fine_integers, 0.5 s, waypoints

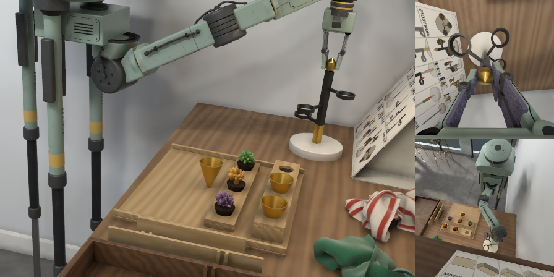R 831 113 275, 0 0 -100, -99 10 0, 25. Base. Camera 771 -1388 619, -17 91 -39, 97 22 9
83068,11259,27496,-21023,23276,-26,2476,0,0,0

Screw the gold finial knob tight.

83050,11161,27496,-9427,29921,5,1916,-1,-2,-1
